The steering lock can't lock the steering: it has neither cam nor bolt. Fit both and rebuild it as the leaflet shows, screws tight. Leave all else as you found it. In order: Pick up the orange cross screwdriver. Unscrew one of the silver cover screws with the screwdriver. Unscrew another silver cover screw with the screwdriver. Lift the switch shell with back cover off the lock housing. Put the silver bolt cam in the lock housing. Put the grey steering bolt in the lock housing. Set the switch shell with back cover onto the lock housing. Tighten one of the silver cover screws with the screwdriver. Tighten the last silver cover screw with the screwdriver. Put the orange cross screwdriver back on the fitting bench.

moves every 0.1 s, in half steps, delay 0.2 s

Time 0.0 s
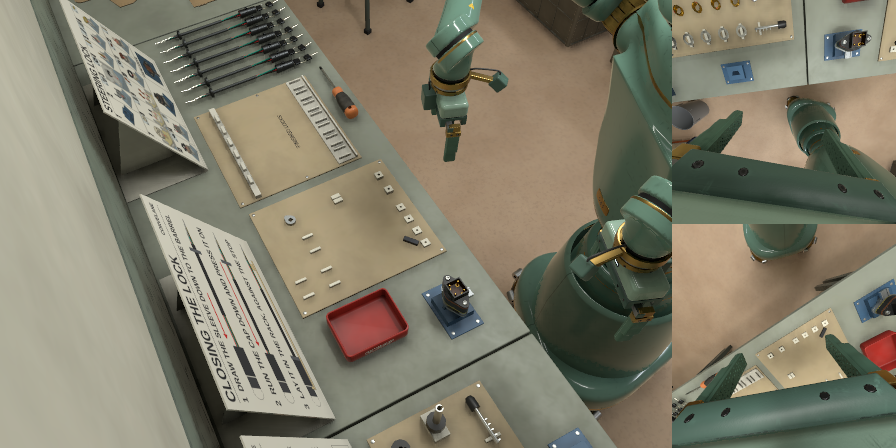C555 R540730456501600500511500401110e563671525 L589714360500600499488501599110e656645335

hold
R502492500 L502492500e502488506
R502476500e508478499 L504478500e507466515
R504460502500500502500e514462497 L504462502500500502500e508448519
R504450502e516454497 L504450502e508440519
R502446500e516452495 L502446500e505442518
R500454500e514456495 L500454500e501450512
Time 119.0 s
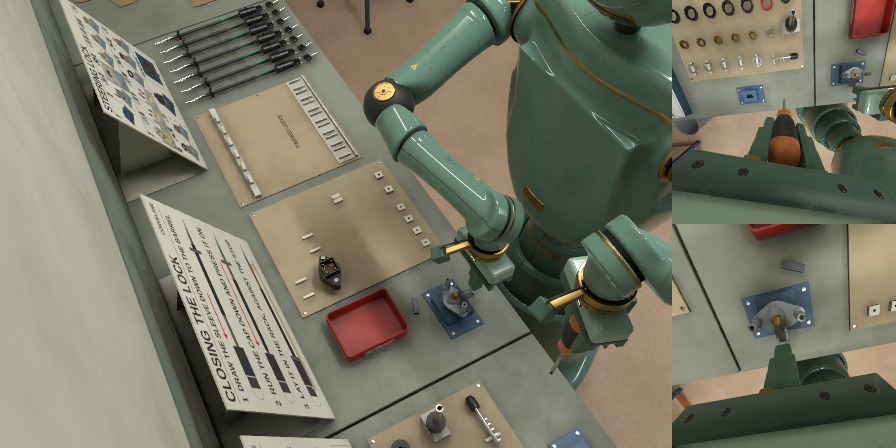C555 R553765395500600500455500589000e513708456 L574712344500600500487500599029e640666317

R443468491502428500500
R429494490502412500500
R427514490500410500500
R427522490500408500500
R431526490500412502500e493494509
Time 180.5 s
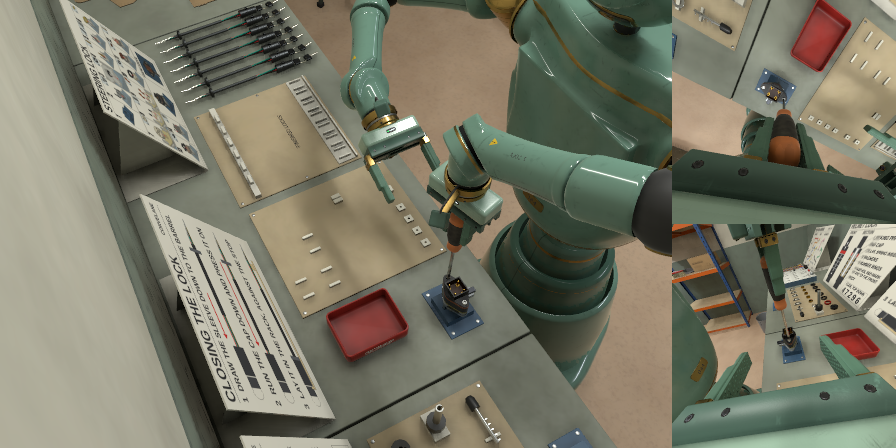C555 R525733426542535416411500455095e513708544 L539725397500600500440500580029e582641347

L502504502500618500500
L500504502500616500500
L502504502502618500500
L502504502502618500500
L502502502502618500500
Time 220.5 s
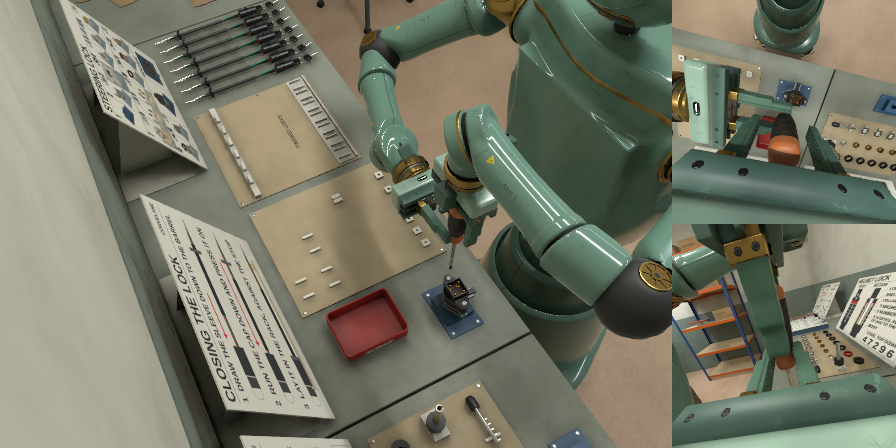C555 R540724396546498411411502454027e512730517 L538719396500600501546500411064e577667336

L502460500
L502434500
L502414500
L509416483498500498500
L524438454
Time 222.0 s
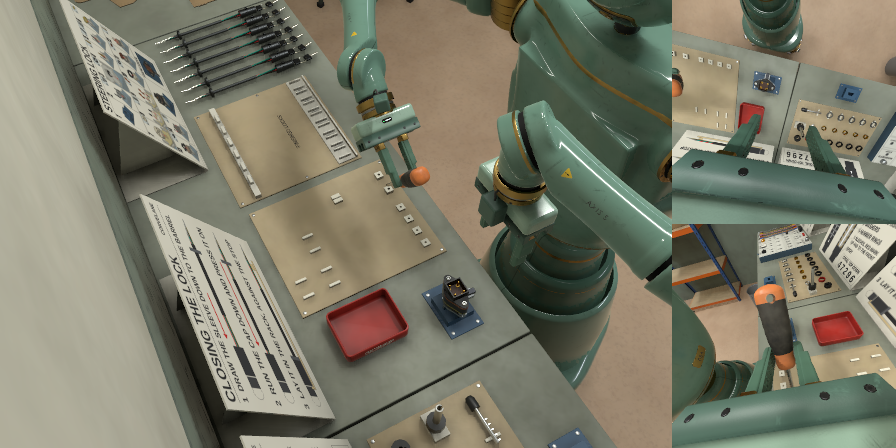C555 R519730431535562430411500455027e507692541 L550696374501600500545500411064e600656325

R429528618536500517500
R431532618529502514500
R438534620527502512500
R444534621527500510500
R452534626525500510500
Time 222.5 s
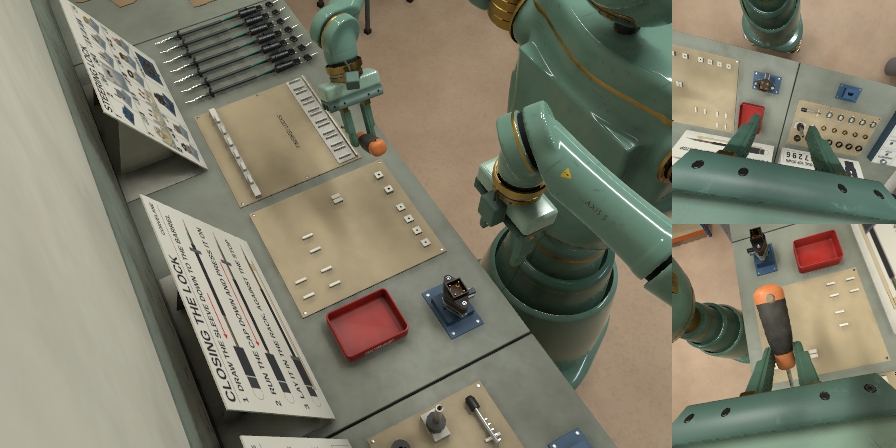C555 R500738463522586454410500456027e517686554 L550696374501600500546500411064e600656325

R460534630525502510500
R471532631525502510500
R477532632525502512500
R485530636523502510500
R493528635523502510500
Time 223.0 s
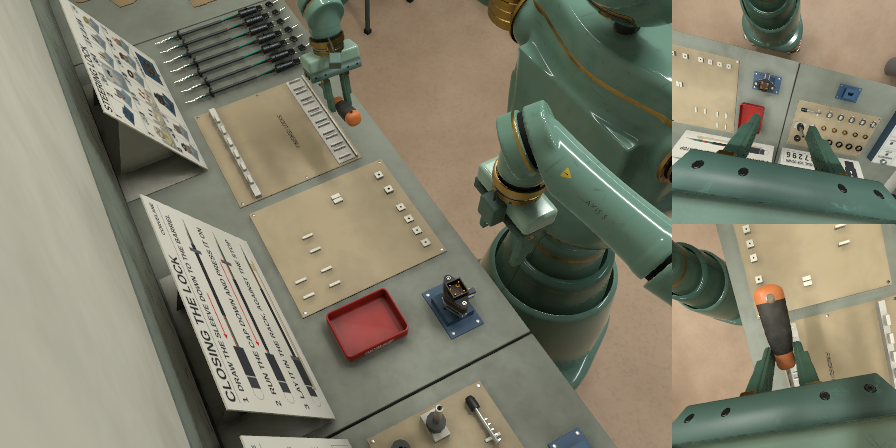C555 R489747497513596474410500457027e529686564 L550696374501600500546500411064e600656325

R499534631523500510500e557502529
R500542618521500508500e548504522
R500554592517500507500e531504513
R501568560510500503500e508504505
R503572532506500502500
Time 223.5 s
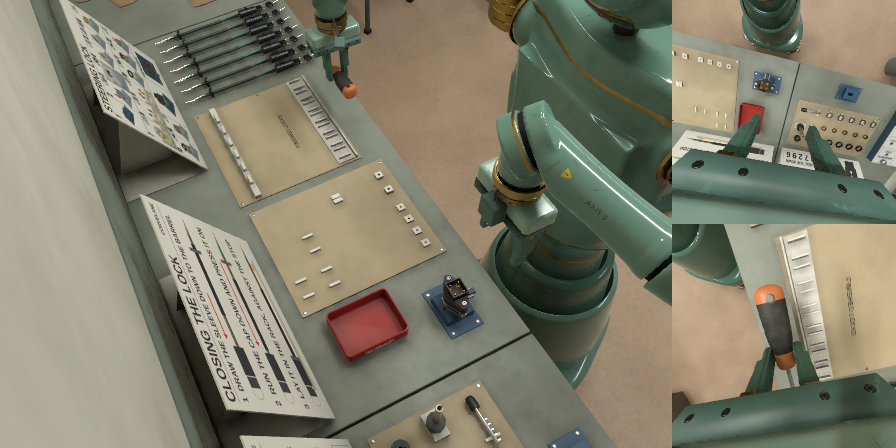C555 R487757530504600491409500458027e544686572 L550696374501600500546500411064e600657325

R501566512
R500546502
R500520500
R502502500
hold
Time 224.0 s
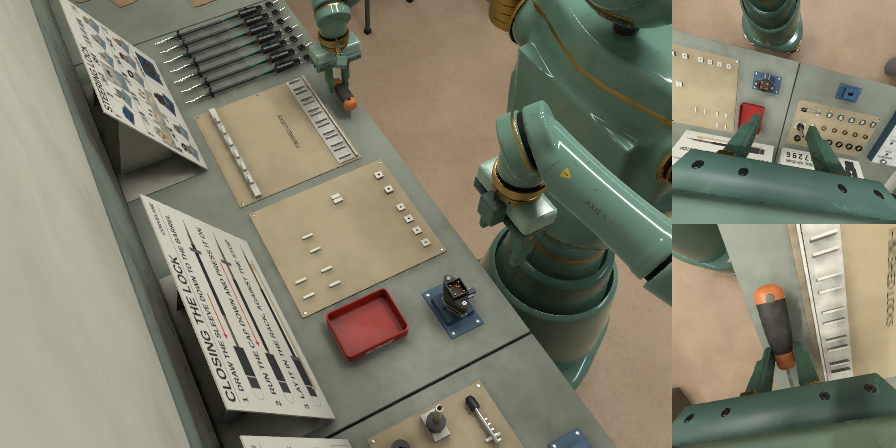C555 R487773536503600495409501458027e542687572 L550696374501600500546500411064e600656325

hold
R502512496
R503524494
R502524496
R500518498
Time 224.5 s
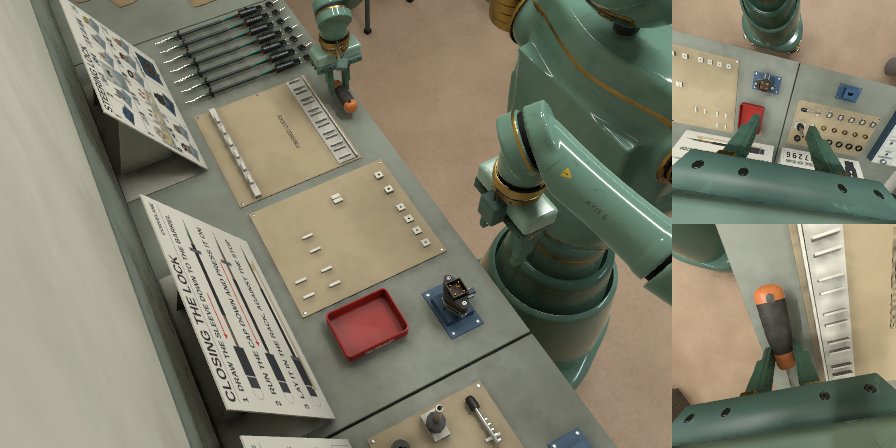C555 R487775535503600495409501458027e542687571 L550696374501600500546500411064e600656325

hold
R502502502
hold
hold
R500498500500500500517
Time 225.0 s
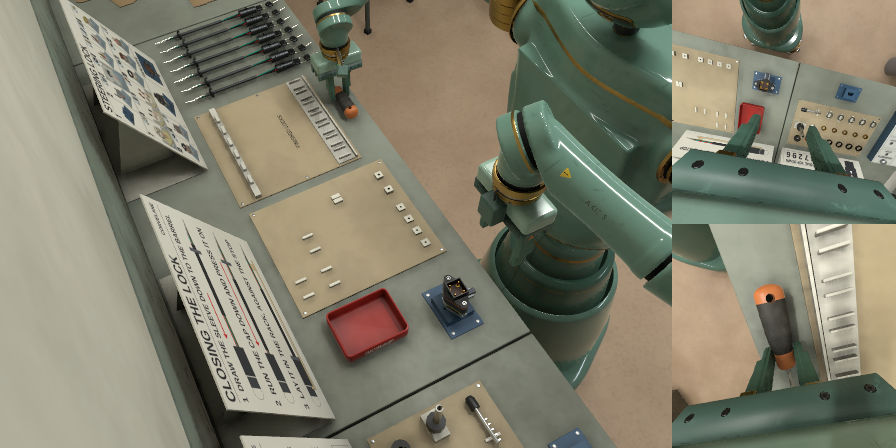C555 R487779535503600495409500458027e540688570 L550696374501600500546500411064e600656325

hold
hold
hold
R502496500
R502480500
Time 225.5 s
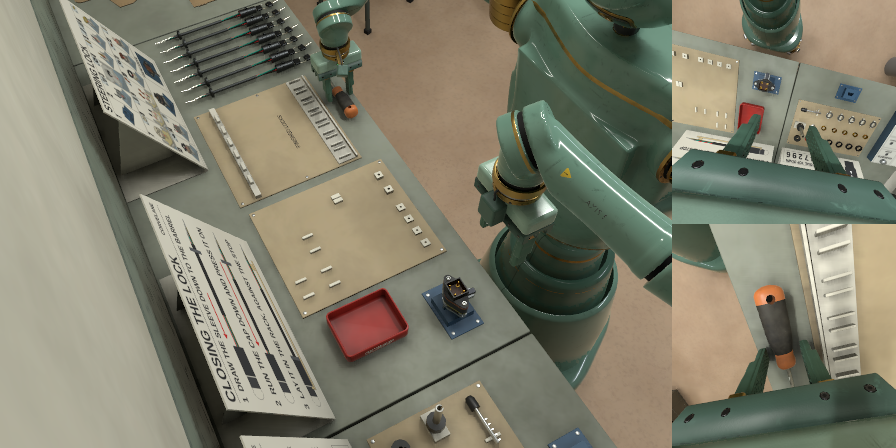C555 R487779535503600495409500458044e540688570 L550696374501600500546500411064e600656325

R500460500
R500436500
R502420500
R502414500e529498514
R500418500
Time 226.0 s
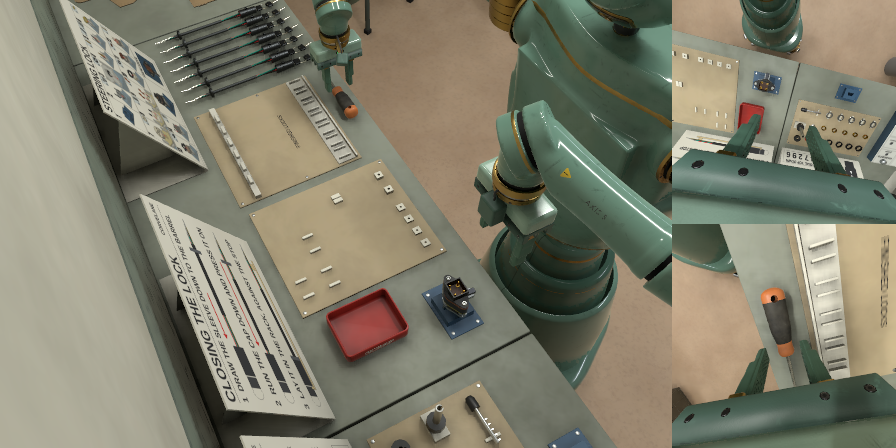C555 R487768535503600495409500458044e543686572 L550696374501600500546500411064e600656325

R500436500
R500458500
R500478500500500500500
hold
hold
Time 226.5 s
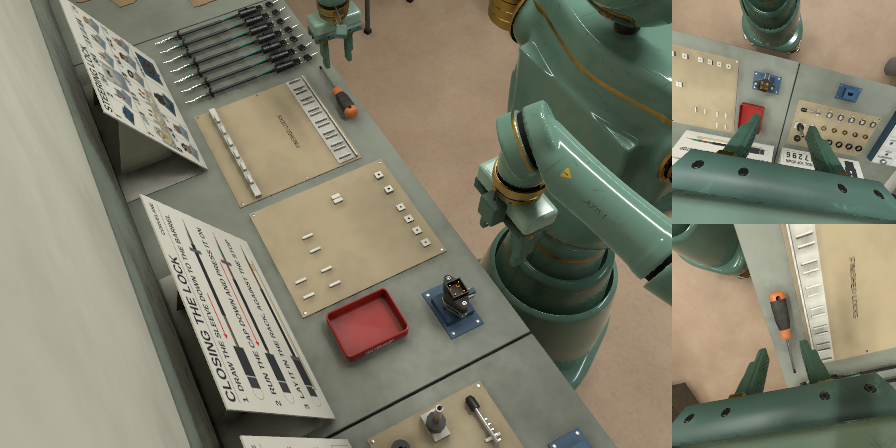C555 R487751535502600495409500458044e548685574 L550696374501600500546500411064e600656325

hold
hold
hold
hold
hold
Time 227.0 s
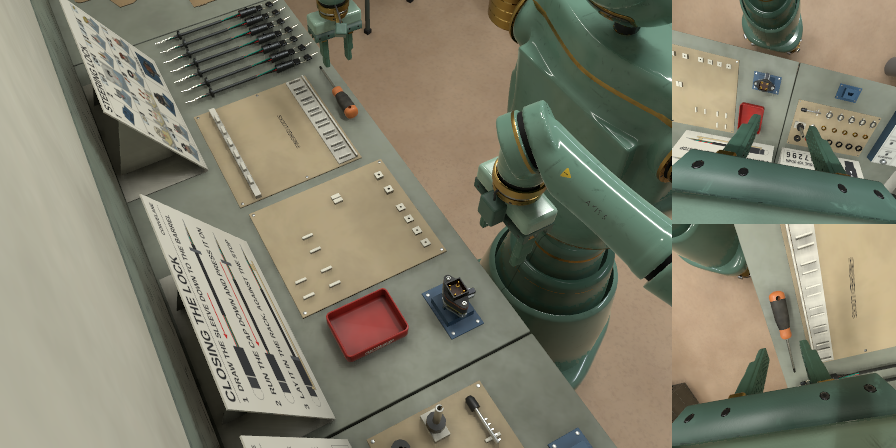C555 R487751535502600495409500458044e548685574 L550696374501600500546500411064e600656325

hold
hold
hold
hold
hold
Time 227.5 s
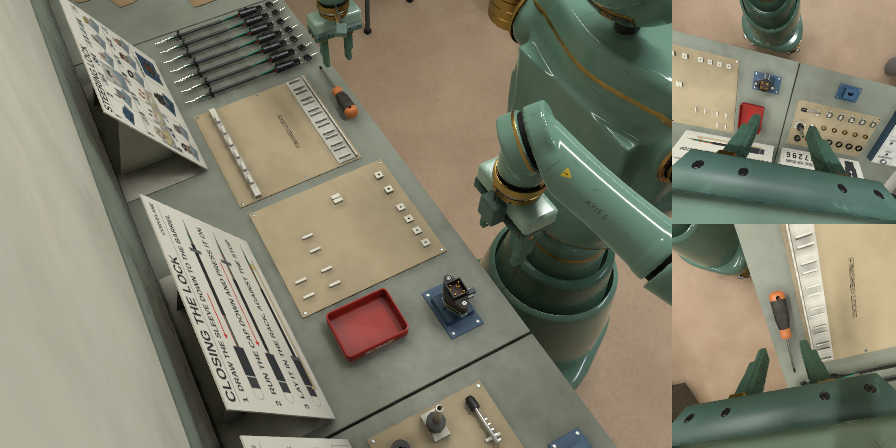C555 R487751535502600495409500458044e548685574 L550696374501600500546500411064e600656325

done
